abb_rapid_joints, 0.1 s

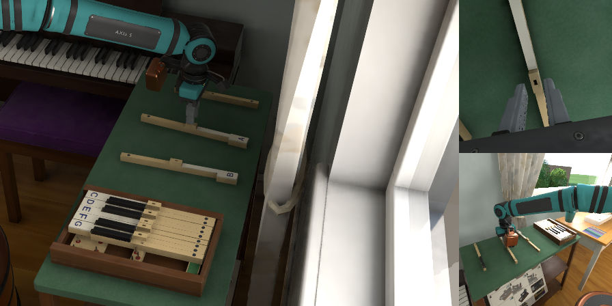R joints -7 17 91 0 71 -147, 811 94 55, 0 0 -100, -43 -90 0, 22. Camera 578 -1300 1137, 18 74 -65, 98 -17 9
MoveAbsJ [-7.2,17.2,91.5,-0.1,71.2,-147.3], vmax, fine, tool0;
g_MoveTo 22.4;

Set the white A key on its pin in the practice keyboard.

MoveAbsJ [-7.2,17.5,92.4,-0.1,70.0,-147.8], vmax, fine, tool0;
